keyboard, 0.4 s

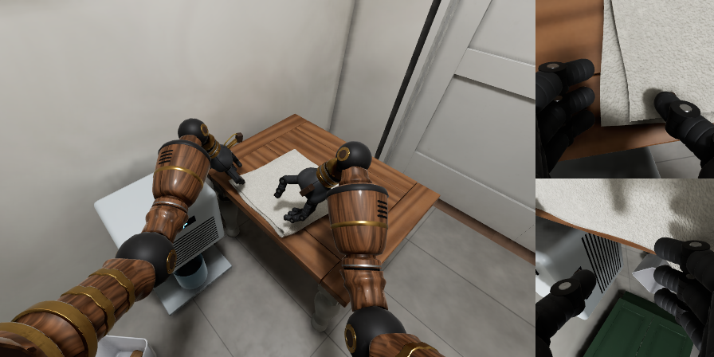R 51 580 469, -59 80 10, 57 51 -64, 45, tips 0 -32 145, 23 31 146, 0 31 147, -23 31 147. L -101 623 627, 40 89 25, 47 3 -88, 46, tips 0 32 145, 23 -31 146, 0 -31 146, -23 -31 147. Head 3 46. Camera 1115, 0 72 70, 100 0 0

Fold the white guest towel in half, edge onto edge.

L> d1 f14 s1 q1 z9 thumb 0 2 0 index 0 -2 0 middle 0 -2 0 ring 0 -2 0
